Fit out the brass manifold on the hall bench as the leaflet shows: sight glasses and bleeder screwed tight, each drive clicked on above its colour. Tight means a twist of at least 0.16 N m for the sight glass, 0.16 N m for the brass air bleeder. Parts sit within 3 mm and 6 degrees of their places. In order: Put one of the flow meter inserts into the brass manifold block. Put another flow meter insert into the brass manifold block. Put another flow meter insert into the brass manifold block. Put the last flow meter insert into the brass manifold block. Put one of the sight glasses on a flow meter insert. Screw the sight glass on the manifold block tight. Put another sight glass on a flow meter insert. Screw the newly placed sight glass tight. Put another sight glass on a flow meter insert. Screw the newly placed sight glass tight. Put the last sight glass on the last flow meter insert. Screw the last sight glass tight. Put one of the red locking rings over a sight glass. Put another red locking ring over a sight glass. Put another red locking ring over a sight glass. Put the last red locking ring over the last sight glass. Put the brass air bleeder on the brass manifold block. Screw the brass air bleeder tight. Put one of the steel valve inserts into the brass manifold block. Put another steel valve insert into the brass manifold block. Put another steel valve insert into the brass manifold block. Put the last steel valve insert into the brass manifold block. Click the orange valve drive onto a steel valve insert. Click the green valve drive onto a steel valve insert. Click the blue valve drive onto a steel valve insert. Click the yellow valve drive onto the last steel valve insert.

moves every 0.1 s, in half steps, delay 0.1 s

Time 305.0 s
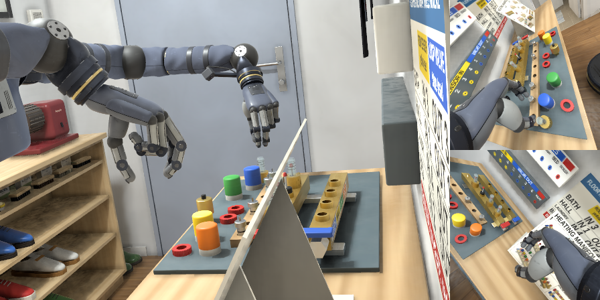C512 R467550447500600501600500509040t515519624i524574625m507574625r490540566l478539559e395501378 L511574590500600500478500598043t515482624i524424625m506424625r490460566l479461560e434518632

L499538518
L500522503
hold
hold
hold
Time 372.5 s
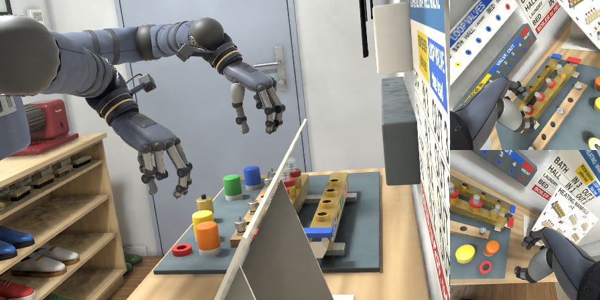C512 R467568480500600501577500436046t515516624i524577625m507577625r490540566l478539559e444503420 L509552536502600499419502559046t515484625i524423626m507423626r490460564l479462559e446506622

R503546538500534500500e533486583 L477476603l500499501e433488571
R501550534500534500500e526498578 L477480605500500503500
R500554530500534500500e520514570 L479484604
R501554524500534500500 L480488603
R500552517501532502500 L481494600
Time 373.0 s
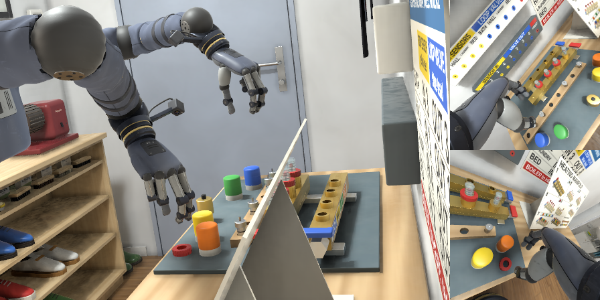C512 R467581489501600500555499417046t515516624i524577625m507578625r490540566l478539559e450503437 L503547562501600499419501559046t515484625i524423626m507423626r490460566l479461560e430504636

R500542510501522502500 L479498599501502502500
R498528504500510500500 L479500601
R498514501 L476504601
L476510594
R500500500502500499500 L482518566
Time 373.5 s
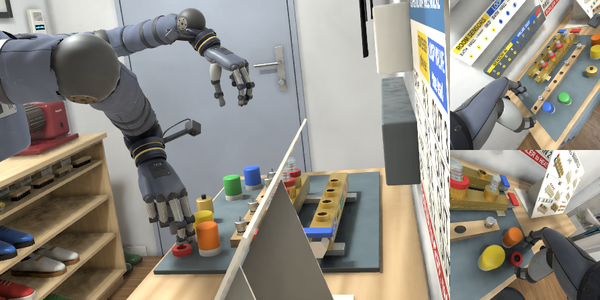C512 R467591492500600500540500408046t515516624i524577625m507578625r490540566l478539559e451511444 L498547590501600500420501559046t515484625i524423626m507423626r490460566l479461560e411505647

R499500498 L491520537
L496512515501500502500
hold
hold
hold
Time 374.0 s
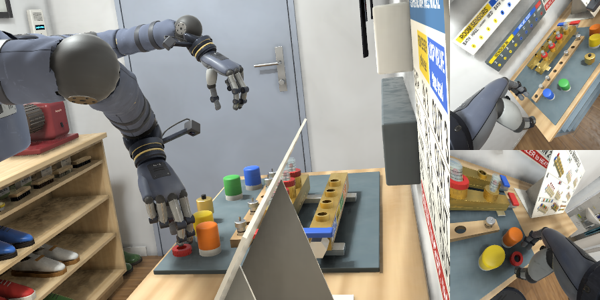C512 R467591492501600500540500408046t515516624i524577625m507578625r490540566l478539559e451511443 L495550601500600500420500559046t515484625i524423626m507423626r490460566l479461560e404505649

R500512500
R501524502
R500530500
R502528499
R502518499
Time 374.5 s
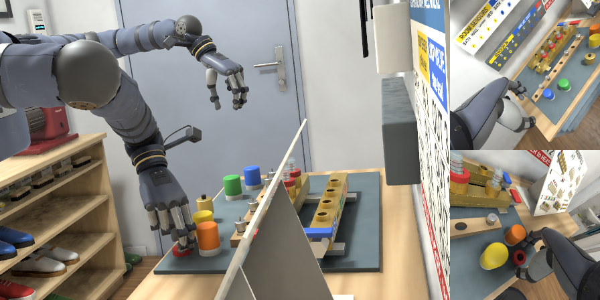C512 R467595492501600500540500408046t515516624i524577625m507578625r490540566l478539559e451513444 L495550601500600500420500559046t515484625i524423626m507423626r490460566l479461560e404505649

hold
R500502500
Rt500504500i500497500m500497500
Rt500512500i500489500m500489500
Ri500489500
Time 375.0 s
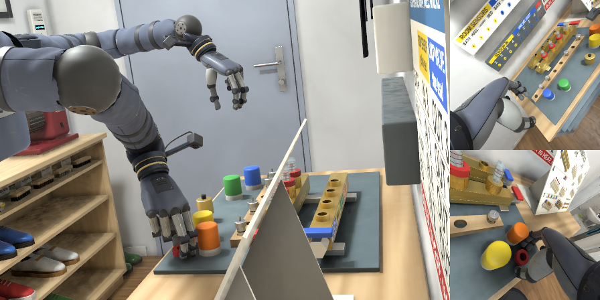C512 R468597492501600501540500408043t515517624i524575625m507576625r490540566l478539559e451515444 L495550601500600500420500559046t515484625i524423626m507423626r490460566l479461560e404505649

R499500498t500512500i500490500m500490500
R500496497t501506499i500499500m500499500
R500484497t501510497i499497499m499497498r500500497l501501498
R499466498t501514496i499495498m499495497
R500440500500494500500i499493498r500500497l501501497
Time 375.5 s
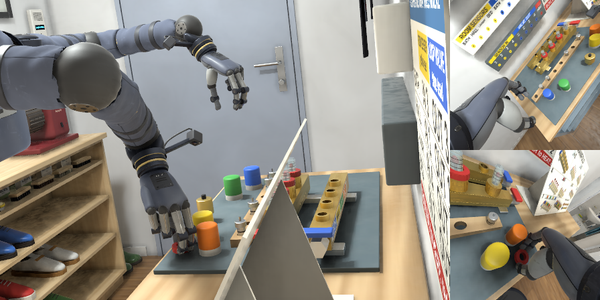C512 R468595492501600501540500408028t515525624i524568625m506568625r490541564l479540558e451514444 L495550600500600500420500559046t515484625i524423626m507423626r490460566l479461560e404505649

R506422501498488501500t501513497i499492498m500493498r500500497
R520430500498478501500l500500498
R535446496500468500500r500500497l500500498
R547458492500464500500
R552462493500462500500r500501497l500501498
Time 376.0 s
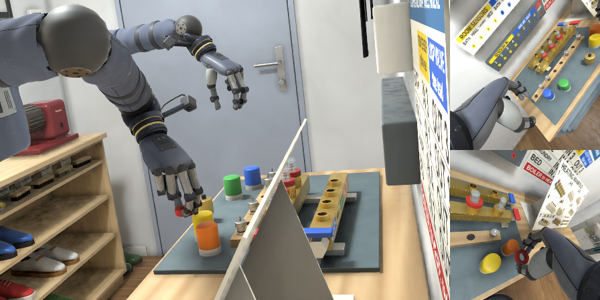C512 R473578491500600500557500418027t515525624i524567625m506567625r490540560l479540555e451501439 L495550601500600500420500559046t515484625i524423626m507423626r490460566l479461560e404505649

R555464493500464500500
R554466492500464500500r500501497l500501498
R557468492502464499500
R560470492500464497500
R560474492499464498500t501513497r500501499l500500499
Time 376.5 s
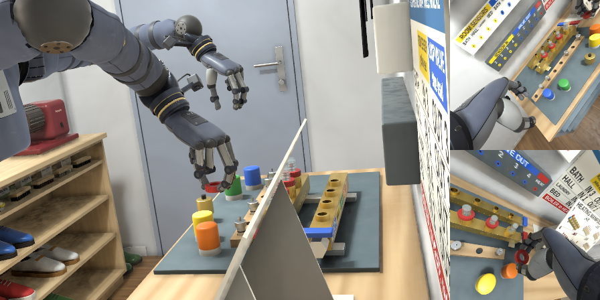C512 R489568490500600500582500443027t515525624i524567625m506567625r490542557l478541552e448492432 L495550601500600500420500559046t515484625i524423626m507423626r490460566l479461560e404505649

R561478494500464500500
R561484494502462499500
R562490493502464499500
R557502492500466500500
R548514494500468500500
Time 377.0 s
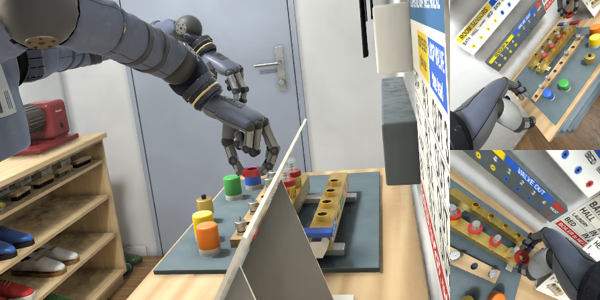C512 R506564488500600500597500475027t515525624i524567625m506567625r490542556l478541551e445490426 L495550601500600500420500559046t515484625i524423626m507423626r490460566l479461560e404505649

R530522497502478499500
R510526500502490499500
R500516500
hold
hold
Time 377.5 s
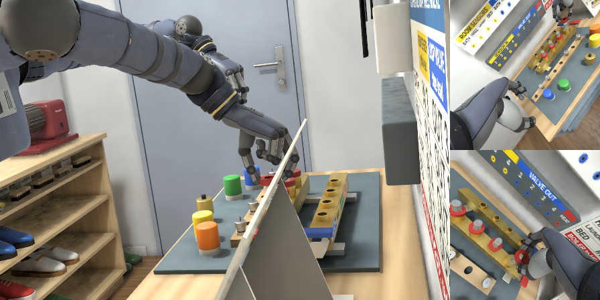C512 R511568487500600500599500488027t515525624i524567625m506567625r490542556l478541551e445494425 L495550601500600500420500559046t515484625i524423626m507423626r490460566l479461560e404505649

hold
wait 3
R498504501503500498500
R498508501505500496500
R500514500503500498500
R500522500
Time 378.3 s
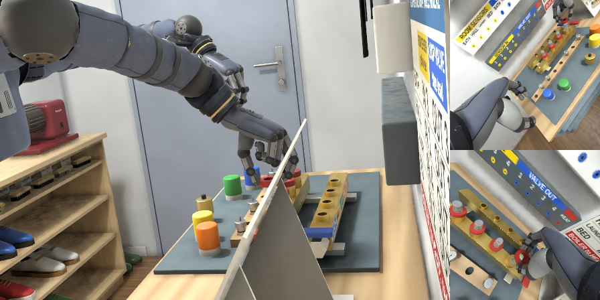C512 R511570487502600502599499488027t515525624i524567625m506567625r490542556l478541551e445496424 L495550601500600500420500559046t515484625i524423626m507423626r490460566l479461560e404505649

R500532500
R500538500
R500534500
R500526500
R500514500
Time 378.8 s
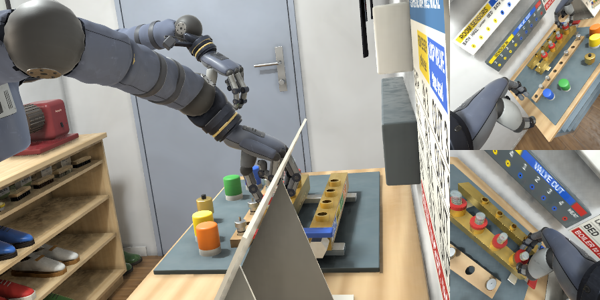C512 R511578487502600502599499488027t515525624i524567625m506567625r490542556l478541551e446500425 L495550601500600500420500559046t515484625i524423626m507423626r490460566l479461560e404505649

Rt500513497r500501500
hold
hold
hold
R499500498500498500500t501506499i499496499m500497499 L498492491500498500500
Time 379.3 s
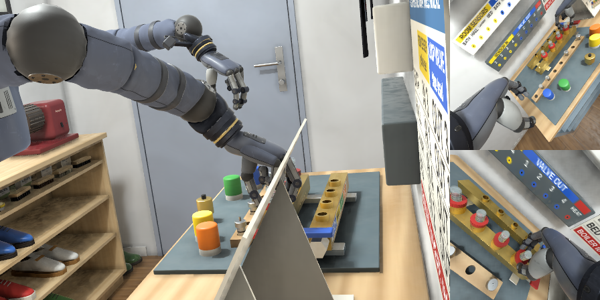C512 R511580488502600503599498488027t514525624i524567625m506567625r490543556l478541551e446501425 L495550601500600500420500559046t515484625i524423626m507423626r490460566l479461560e404505649

R498500501t501500500i500501500m500499500 L493484478500494500500
R498498501t500499500i500502500m500502500 L485490451500490500500
R498494501t500498500i500503500m500503500 L480504424500486500500
R499482498t500497500i500504500m500504500 L480516410500482500500
R499466496t500493500i500507500m500507500r500499502l500500501 L480524407500482500500
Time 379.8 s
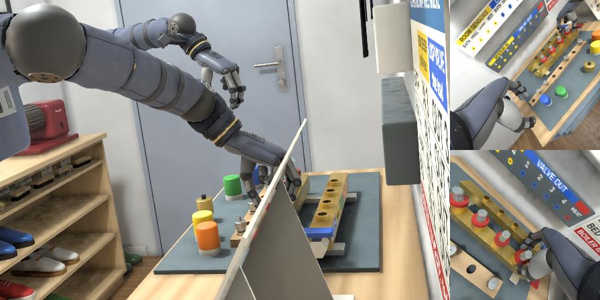C512 R511579488502600502599498489031t514523624i524569625m506569625r490543556l478541551e446501425 L492549590500600500415500553046t515484625i524423626m507423626r490460566l479461560e406505648

R493450490500498500500t501494500i500506500m500506500r500500504l501497503 L477532407500482500500e548502484
R478440481500494500500i500504500m500504500r500499504l501498505 L477536407500480500500t500499500i500501500m500501500e557504477
R459436463500492500500r500497504l501499503 L478536409500480500500e567510469
R442440446498492501500m500501500r500498504l500500502 L478538411500482500500e569514465
R434446440498492501500r500499505l500500502 L478540411500482500500
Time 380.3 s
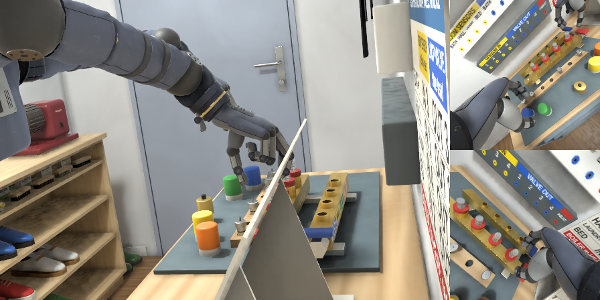C512 R506566483502600502600498493045t514517624i524577625m506576625r490541561l478539555e441492417 L486558565500600501407500537044t515483625i524423626m507423626r490460566l479461560e420507642

R433452438498492501500 L479544413498480501500
R429458436498490501500l501500502e428472429 L480546414498480501500
R426462436498490504500 L480548417500482500500
R423466435498492504500l500500502 L479554423502482499500
R424470432498492501500 L482556433500484500500
